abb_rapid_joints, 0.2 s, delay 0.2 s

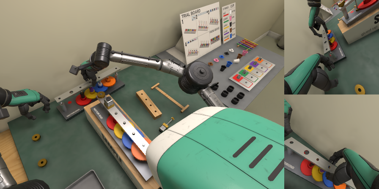R joints 132 10 -97 60 82 -71 48, 721 15 105, 0 0 -100, 100 10 0, 24, tips 15 27 124, 24 66 125, 7 66 125, -10 43 56, -22 42 51. L joints 115 30 -66 35 105 -93 -66, 708 249 69, 0 0 -100, -25 97 0, 33, tips 15 -22 125, 24 -70 125, 7 -71 126, -10 -40 66, -21 -39 59. Torso joints 82. Base. Camera 201 189 621, 48 -46 -75, -62 -78 8
T_ROB_R: MoveAbsJ [131.6,9.8,-96.6,60.2,82.0,-71.0,47.5], vmax, fine, tool0;
T_ROB_R: g_MoveTo 24.1;
T_ROB_R: Set_thumb [15.4,26.7,124.2];
T_ROB_R: Set_index [23.9,65.7,125.3];
T_ROB_R: Set_middle [6.7,65.9,125.1];
T_ROB_R: Set_ring [-9.8,42.8,55.6];
T_ROB_R: Set_little [-21.7,41.7,50.8];
T_ROB_L: MoveAbsJ [114.7,29.9,-66.0,35.5,105.2,-93.4,-65.9], vmax, fine, tool0;
T_ROB_L: g_MoveTo 32.8;
T_ROB_L: Set_thumb [15.0,-22.5,124.9];
T_ROB_L: Set_index [23.8,-70.0,125.3];
T_ROB_L: Set_middle [6.7,-70.6,125.6];
T_ROB_L: Set_ring [-10.0,-39.8,66.2];
T_ROB_L: Set_little [-20.9,-38.9,59.4];
Set_torso [81.9];
Set_base [0.0,0.0,0.0];

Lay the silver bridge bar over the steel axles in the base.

T_ROB_R: MoveAbsJ [131.7,9.8,-98.0,60.6,82.7,-70.0,48.1], vmax, fine, tool0;
T_ROB_R: g_MoveTo 9.3;
T_ROB_R: Set_thumb [17.4,53.8,114.7];
T_ROB_R: Set_index [22.2,52.8,121.3];
T_ROB_R: Set_middle [6.1,52.6,119.9];
T_ROB_R: Set_ring [-9.9,43.0,55.3];
T_ROB_R: Set_little [-21.0,40.9,51.5];
T_ROB_L: MoveAbsJ [114.3,30.0,-66.1,35.6,105.2,-93.2,-66.0], vmax, fine, tool0;
T_ROB_L: g_MoveTo 33.1;
T_ROB_L: Set_thumb [15.2,-22.3,124.8];
T_ROB_L: Set_index [23.8,-69.8,125.3];
T_ROB_L: Set_middle [6.6,-70.6,125.6];
T_ROB_L: Set_little [-21.2,-39.3,59.1];
Set_torso [83.5];
Set_base [-0.1,0.0,0.0];
